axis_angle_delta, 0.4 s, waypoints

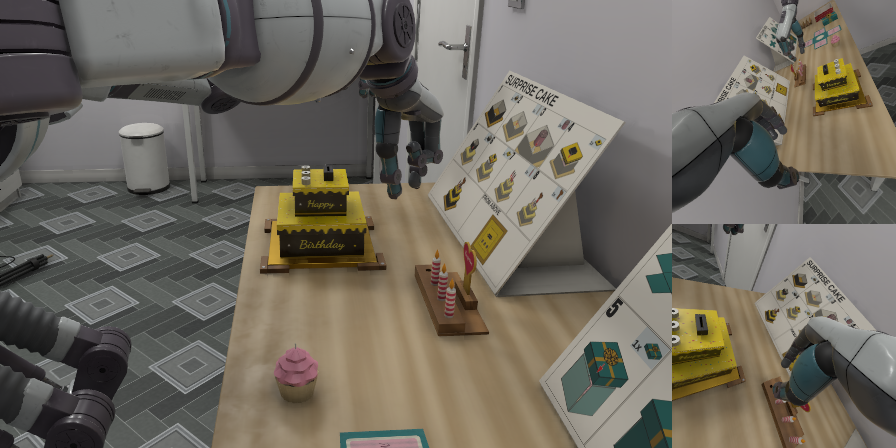R 711 -216 948, 0 0 -100, 77 63 0, 17, tips 22 31 153, 23 82 155, 9 54 93. L 716 240 1004, 0 0 -100, -37 93 0, 68, tips 22 -14 153, 30 -102 155, 6 -102 154. Base. Camera 487 -1012 1239, 14 91 -40, 99 -15 0

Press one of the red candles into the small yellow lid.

right position: 2.8 -3.5 -1.5; rotation: 0.00 0.00 1.00 10.1; gripper: 1.6; thumb: 0.0 0.1 0.0; index: 0.0 0.2 0.0; middle: -0.1 0.0 0.0
left position: 0.0 0.0 0.0; gripper: 6.8; thumb: 0.0 0.0 0.0; index: 0.0 0.0 0.0; middle: 0.0 0.0 0.0
base: 0.0 0.0 0.0
